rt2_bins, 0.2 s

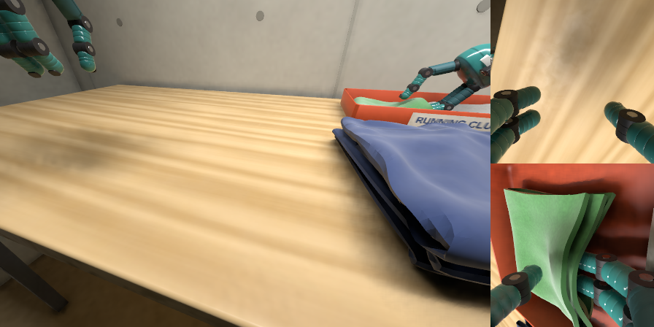R 646 -417 39, 21 64 -74, -23 -70 -67, 27, tips 0 -35 146, 12 10 147, -12 8 147. L 459 231 143, -5 -7 -100, 100 6 -6, 56, tips 0 37 145, 12 -36 147, -12 -36 147. Base. Head 0 32. Camera 188 0 155, 85 0 -53, 0 -100 0

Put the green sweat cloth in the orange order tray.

0 127 124 128 124 130 128 201 128 128 128 128 128 128 128 128 128 128 128 128 128 128 128 143 128 128 128 128 128 128 128 128 128 128 128 128 128 128
